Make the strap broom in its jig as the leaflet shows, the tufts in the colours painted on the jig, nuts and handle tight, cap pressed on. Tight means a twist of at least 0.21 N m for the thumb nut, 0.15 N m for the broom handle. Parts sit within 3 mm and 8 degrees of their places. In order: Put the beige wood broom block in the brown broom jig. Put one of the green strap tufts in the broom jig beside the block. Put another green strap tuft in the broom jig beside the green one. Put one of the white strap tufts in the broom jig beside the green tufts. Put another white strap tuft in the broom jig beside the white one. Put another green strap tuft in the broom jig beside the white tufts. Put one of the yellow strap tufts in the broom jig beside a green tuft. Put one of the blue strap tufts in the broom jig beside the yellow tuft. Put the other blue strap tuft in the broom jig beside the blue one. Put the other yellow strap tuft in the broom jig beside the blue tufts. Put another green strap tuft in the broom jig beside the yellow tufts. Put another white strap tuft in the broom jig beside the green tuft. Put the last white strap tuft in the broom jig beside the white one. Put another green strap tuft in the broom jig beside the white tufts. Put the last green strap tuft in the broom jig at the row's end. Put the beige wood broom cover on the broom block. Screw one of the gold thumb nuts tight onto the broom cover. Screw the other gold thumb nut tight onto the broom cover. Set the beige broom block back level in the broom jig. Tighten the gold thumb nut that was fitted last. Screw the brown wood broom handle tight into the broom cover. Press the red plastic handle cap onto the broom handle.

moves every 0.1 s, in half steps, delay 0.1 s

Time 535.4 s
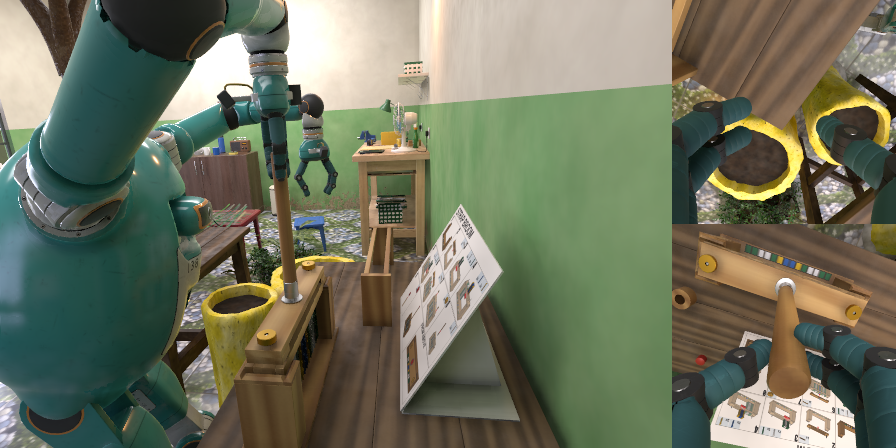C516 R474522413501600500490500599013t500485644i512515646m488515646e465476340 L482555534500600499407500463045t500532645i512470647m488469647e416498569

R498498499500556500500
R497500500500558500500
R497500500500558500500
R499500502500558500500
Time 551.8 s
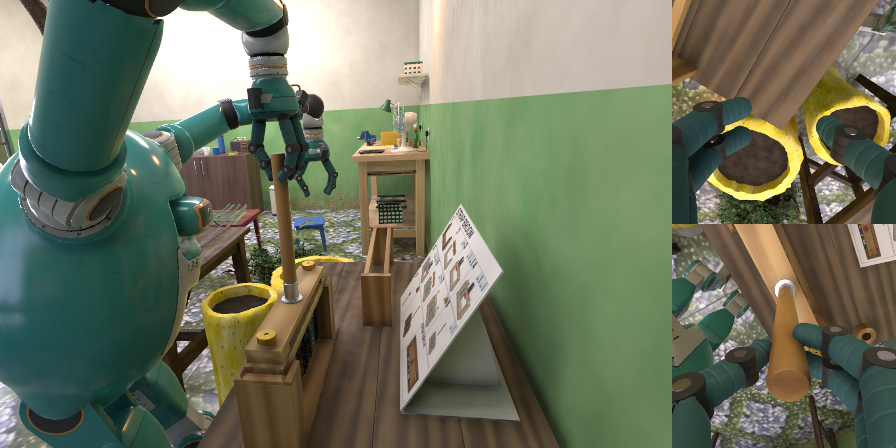C516 R474523415500600500577500436013t500485645i512514646m488516646e459467341 L482555534500600499407500463045t500532645i512470647m488469647e416498568

R500500500500558500500
R502500501500558500500
R500500500500550500500
R500500500500538500500
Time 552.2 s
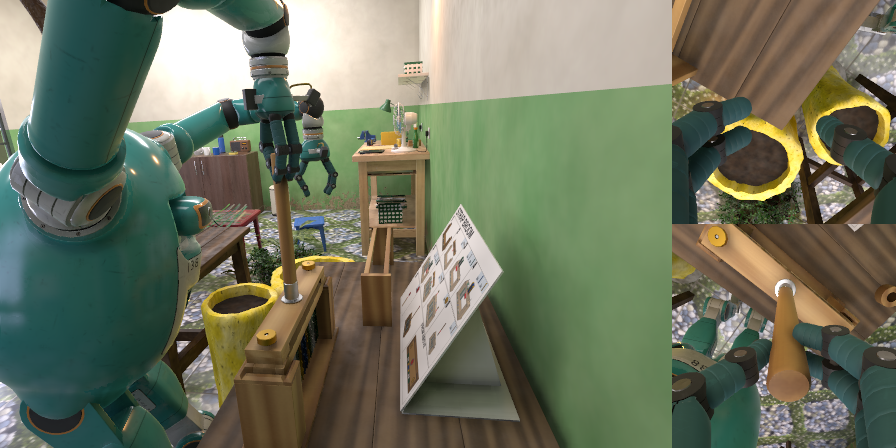C516 R474523415500600500545500411013t500485645i512514646m488516646e458467342 L482555534500600499407500463045t500532645i512470647m488469647e416498568

R500500500500526500500
hold
hold
hold
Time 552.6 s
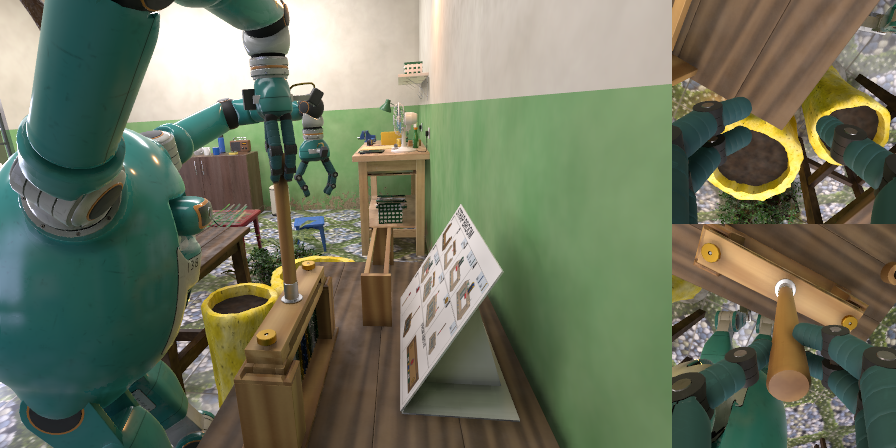C516 R474523415500600500535500406014t500484645i512515646m488516646e458466342 L482555534500600499407500463045t500532645i512470647m488469647e416498568

Rt500513495i500491497m500488496
Rt500501500i500499500m500499500
Rt500498500i500501500m500501500
R500502500t500497500i500503500m500503500
Rt500497499i500504499m500503499
Rt500492500i500508500m500508500
Rt500485500i500518500m500516500
Ri500515500m500513500
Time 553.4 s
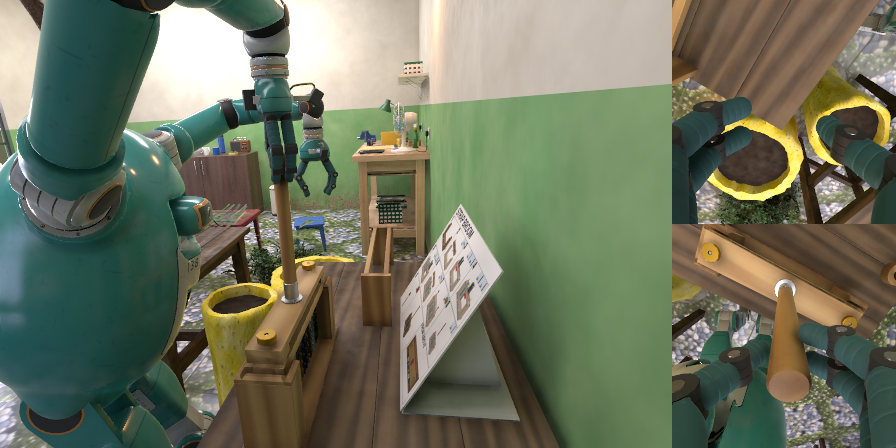C516 R474523415500600500535500406026t500478645i512521646m488522646e458466342 L482555534500600499407500463045t500532645i512470647m488469647e416498568

Ri500510500
Rt500496500m500503500
hold
hold
hold
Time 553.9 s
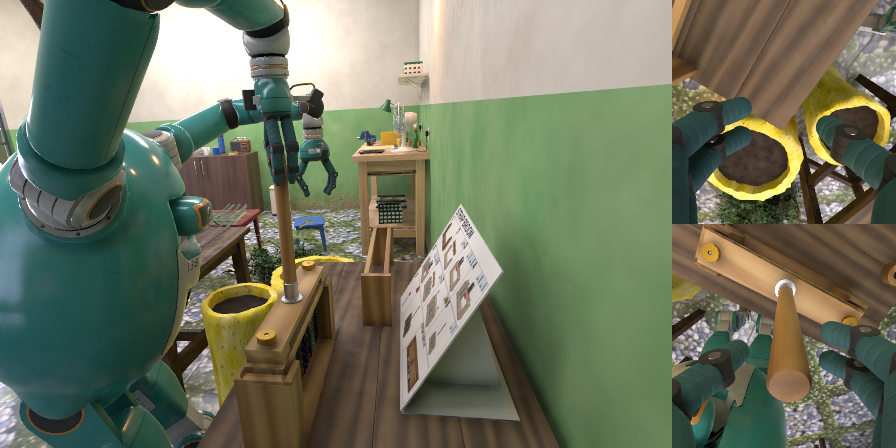C516 R474523415500600500535500406050t500466645i512533646m488533646e458466342 L482555534500600499407500463045t500532645i512470647m488469647e416498568

hold
R500500500500482500500
R498500499500460500500
R498500499500438500500e504506498
R498500499500422500500
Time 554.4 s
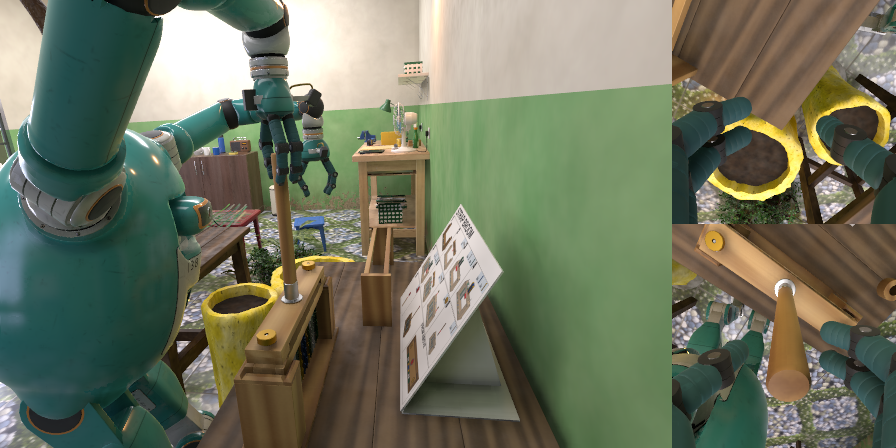C516 R474523415500600500558500419050t500466645i512533646m488533646e459467341 L482555534500600499407500463045t500532645i512470647m488469647e416498568

R497500497500414500500
R497500497500412500500
R498500496500412500500e508512496
R500500497500410500500
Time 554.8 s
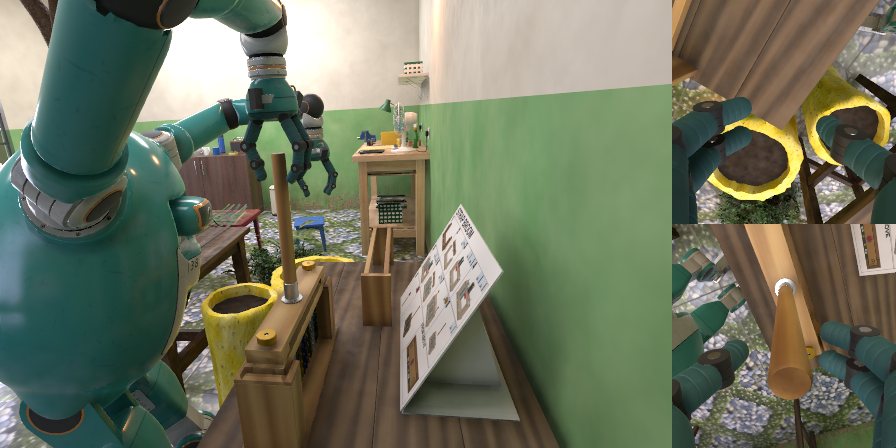C516 R473523414500600500595500470050t500466645i512533646m488533646e461470340 L482555534500600499407500463045t500532645i512470647m488469647e415498568

R500498497500410500500
R500500497500412500500
R501500498500412500500e507512498
R501500498499412502500
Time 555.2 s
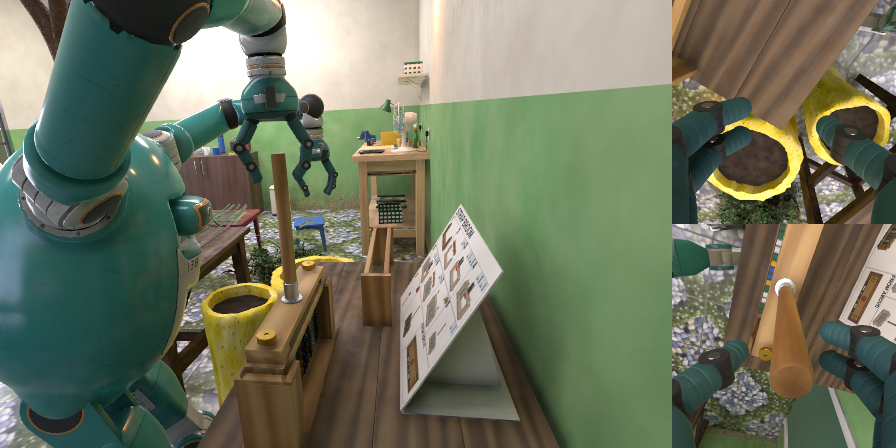C516 R473523413500600500594500535050t500466645i512533646m488533646e463473340 L483555534500600499407500463045t500532645i512470647m488469647e416498568

R501500496499412502500
R501498498500412500500
R503502497500410500500e508510499
R503502500499412502500
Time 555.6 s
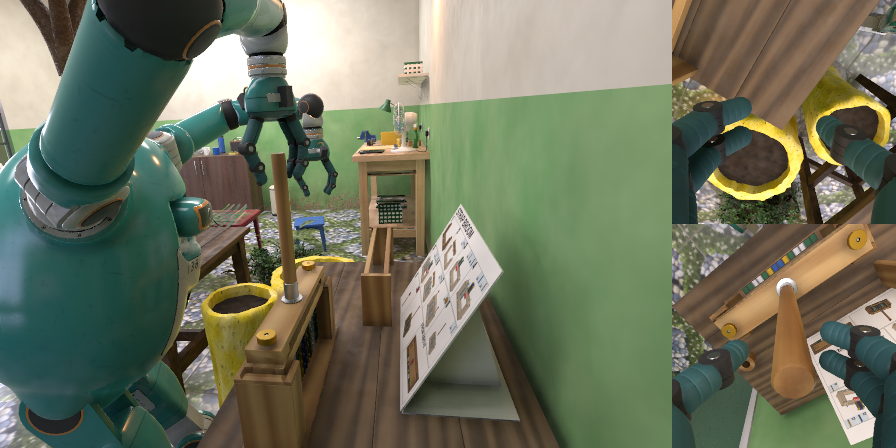C516 R474523413500600500553500585050t500466645i512533646m488533646e465477340 L482555534500600499407500463045t500532645i512470647m488469647e416498568

R503500500499412502500
R504504501499412502500
R504500501500412500500e509512502
R503498500500410500500
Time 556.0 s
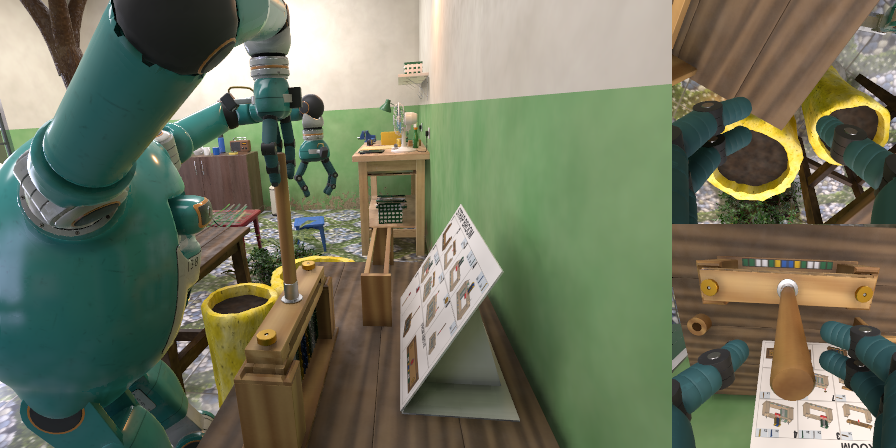C516 R474523413500600499490501600050t500466645i512533646m488533646e468479340 L483555534500600499407500463045t500532645i512470647m488469647e416498568

R502498501500410500500
R502498501500412500500
R503502503500412500500e509510505
R503500503500412500500
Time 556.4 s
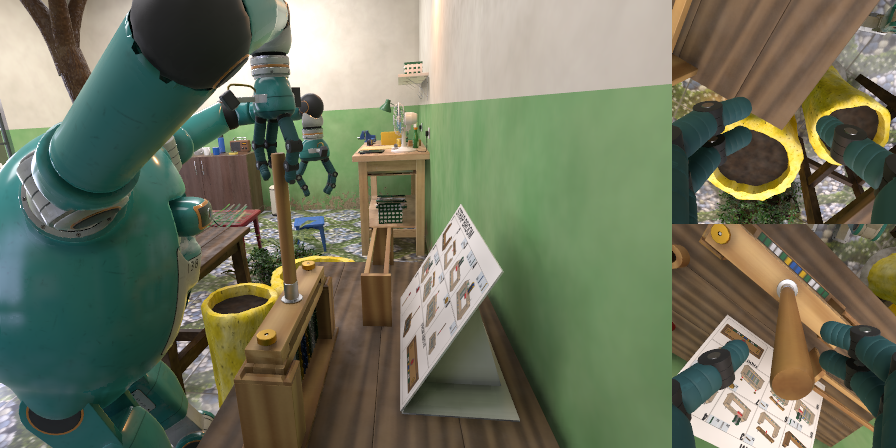C516 R475523413500600499438501578050t500466645i512533646m488533646e470482341 L482555534500600499407500463045t500532645i512470647m488469647e415498569

R500500503500412500500
R500502503499410502500
R500502503499410502500e512514507
R500500503500412500500
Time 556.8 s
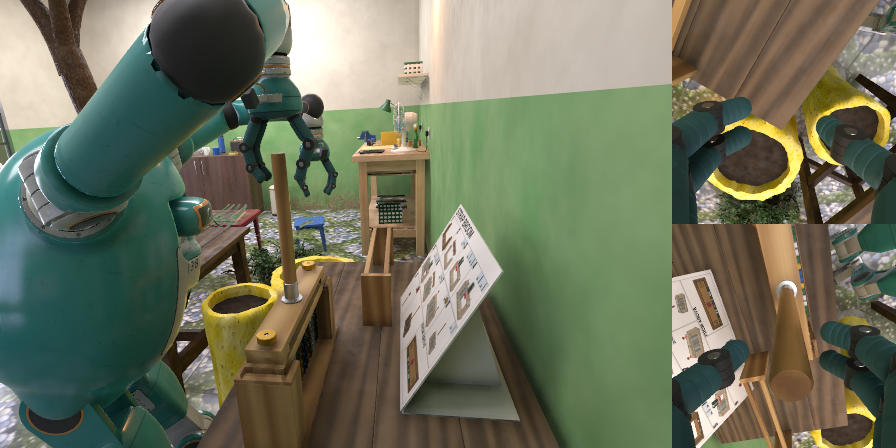C516 R475524414500600499401500515050t500466645i512533646m488533646e473486343 L482555534500600499407500463045t500532645i512470647m488469647e416498569

R500498503500412500500
R500498503500412500500e509512508
R500500503500412500500e500498503
R497500503500412500500
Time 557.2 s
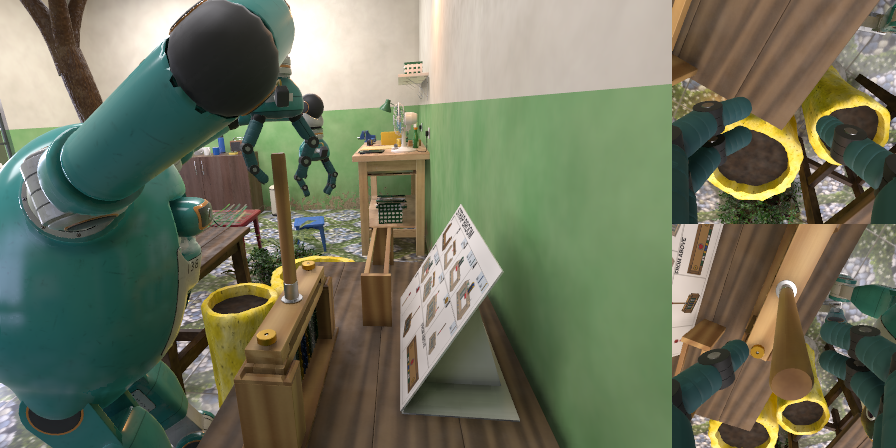C516 R475523414501600499412500452050t500466645i512533646m488533646e475488344 L483555534501600499407500463045t500532645i512470647m488469647e415498568

R496502502500412500500e507510503
R497502500500414500500
R499500502500430500500
R499496502500450500500
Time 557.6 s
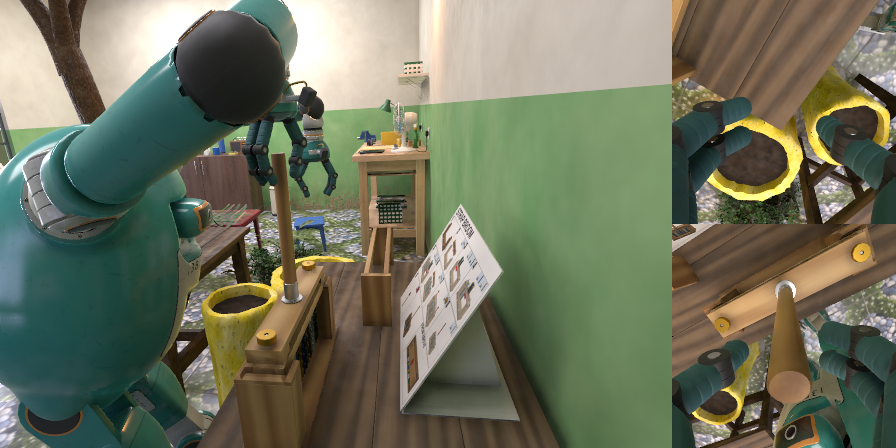C516 R475523415501600500455500411050t500466645i512533646m488533646e477491345 L483555534500600499407500463045t500532645i512470647m488469647e416498569

R500500500500472500500
hold
hold
Rt500504500i500497500m500496500
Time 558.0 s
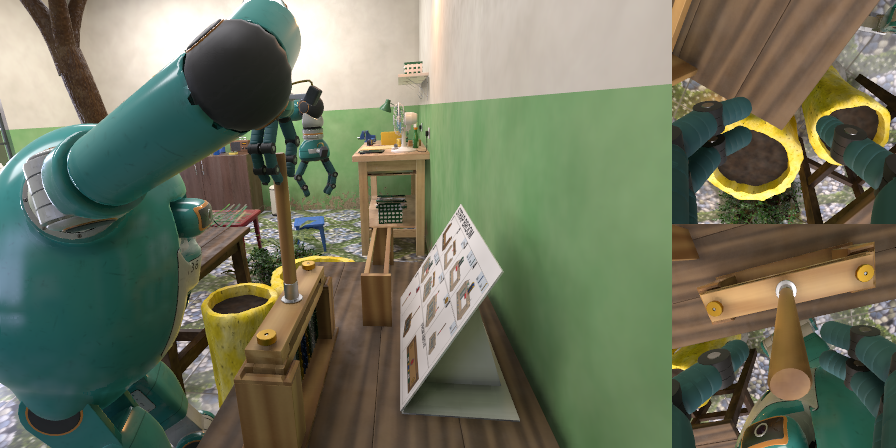C516 R475523415501600500466500406050t500466645i512533646m488533646e477492345 L482555534500600499407500463045t500532645i512470647m488469647e416498569

Rt500505500i500496500m500495500
hold
Rt500505500i500496500m500495500
Rt500505500i500496500m500495500
Rt500505500i500496500m500495500
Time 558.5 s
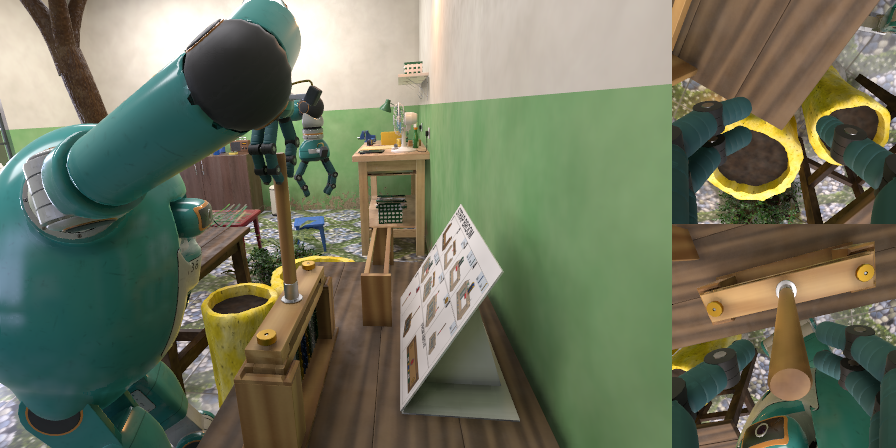C516 R475523415501600500466500406041t500471645i512529646m488528647e477492345 L482555534500600499407500463045t500532645i512470647m488469647e416498569

Rt500505500i500496500m500495500
Rt500505500i500496501m500495500
Rt500505500i500496501m500495500
Rt500505500i500496500m500495500
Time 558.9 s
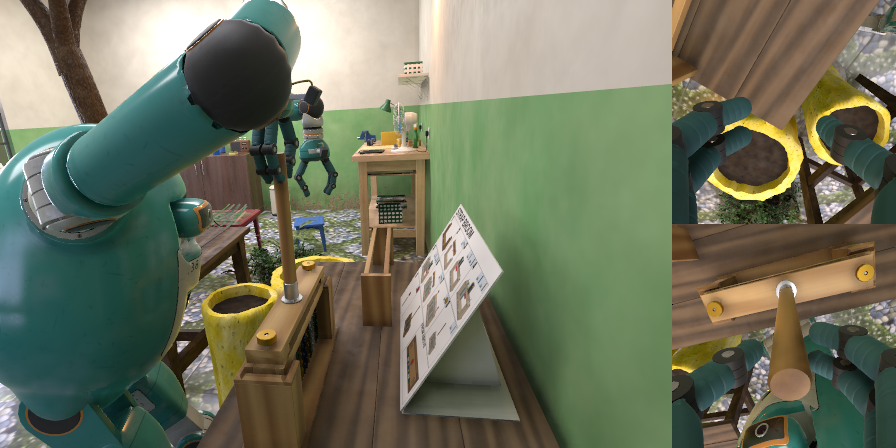C516 R475523415501600500466500406028t500478645i512524646m488522646e477492345 L482555534500600499407500463045t500532645i512470647m488469647e416498569

Rt500505500i500495500m500495500
Rt500505500i500494500m500495500
Rt500505500m500500499
Rt500499500i500495500m500501500
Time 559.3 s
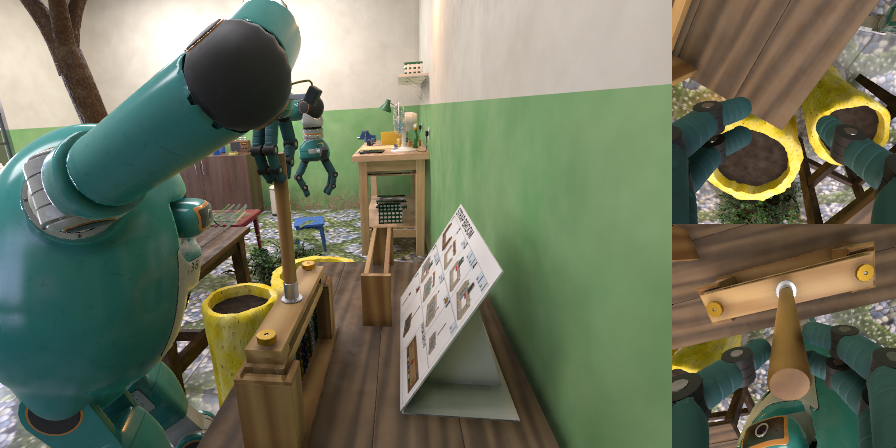C516 R474523415501600500466500406019t500483645i512520647m488518647e477492345 L482555534500600499407500463045t500532645i512470647m488469647e416498569

Rt500499500i500494500
Rt500510496i500493497m500491497
Rt500518492i500487494m500485495
Rt500513495i500491496m500489497
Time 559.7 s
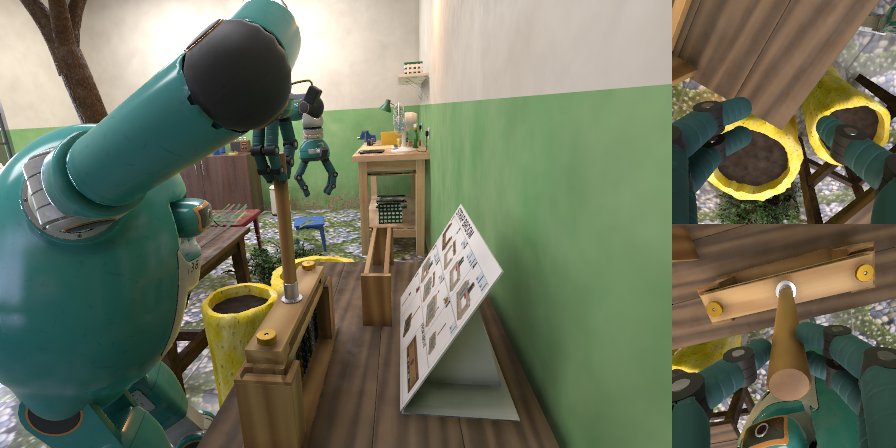C516 R475523415501600500466500406014t500485645i512516646m488517646e477492345 L482555534500600499407500463045t500532645i512470647m488469647e416498569

Rt500514494i500489496m500489496
R500500500500502500500t500518492i500487495m500486495
R500500500500512500500
R500500500500524500500
R500500500500540500500e493486497
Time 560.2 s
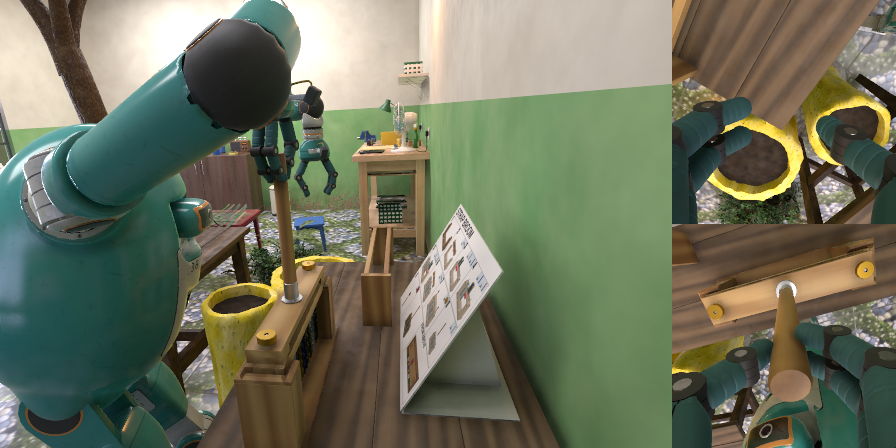C516 R475523415501600500458500409014t500486645i512516646m488517646e477491345 L482555534500600499407500463045t500532645i512470647m488469647e416498569

R500500500500552500500 Le500494497
R500500500500558500500e491486495
R500500500500558500500t500519491i500485494m500483494
R501504498500558500500t500518491i500486494m500484494
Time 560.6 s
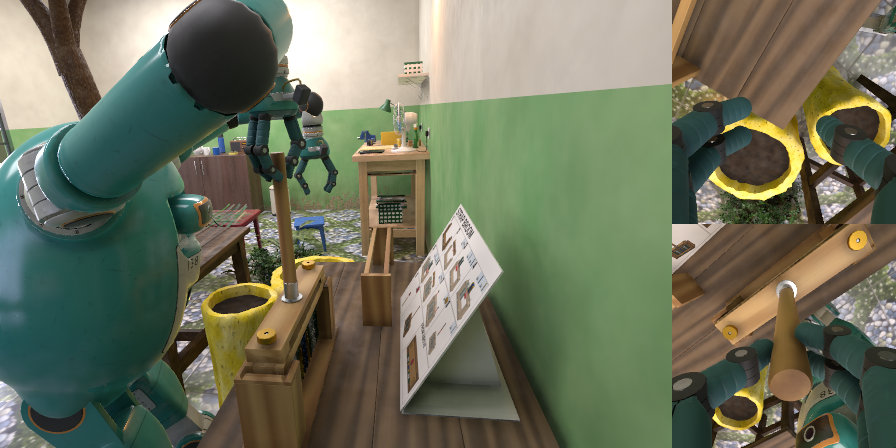C516 R475524415501600500429500429013t500486645i512515646m488517646e475488344 L482555534501600499407500463045t500532645i512470647m488469647e415497568

R500500497498558499500
R498500496500558500500t500517492i500487495m500485495
R500500497500556500500e488486493
R500500497500556500500 Le500496500
